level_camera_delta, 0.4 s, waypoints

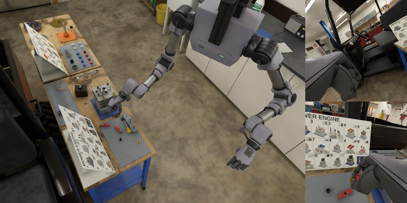R -134 1116 750, 10 91 -40, -100 9 -3, 3, tips 14 34 124, 22 60 126, 5 44 64, -12 43 57, -28 40 52. L 476 986 401, -30 94 -19, 60 34 72, 0, tips 21 -44 80, 20 -47 125, 5 -44 74, -11 -40 66, -27 -37 60. Base. Camera 1256, 7 78 62, 100 -9 0

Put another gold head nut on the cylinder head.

R509454552500522500497t503512497i499488496m500501498r500500500l500501499 L500500500500499500500t500499500i500500500m500500500r500500500l500500500 B500500500
